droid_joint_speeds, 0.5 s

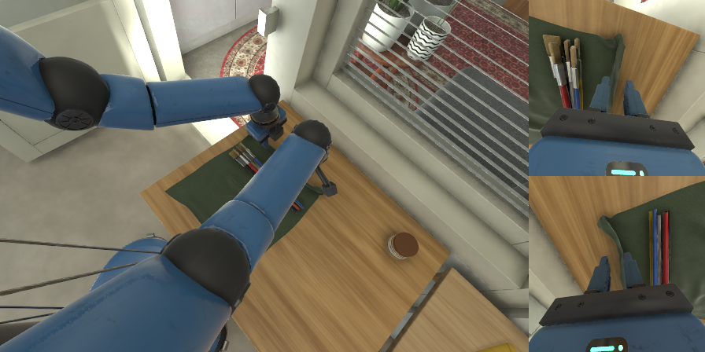R joints -17 30 47 -4 -63 -72, 626 -68 47, 24 0 -97, -97 -1 -24, 27. L joints -16 29 48 -5 -64 -69, 623 73 48, 24 1 -97, 97 5 24, 28. Torso joints 785. Base. Camera 293 -200 679, 35 27 -90, 76 -65 9

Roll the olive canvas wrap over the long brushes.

[0.00, 0.09, -0.29, 0.00, 0.21, 0.00, 0.77, 0.00, 0.08, -0.28, -0.01, 0.20, 0.02, 0.77, 0.000, 0.000, 0.000, 0.000]
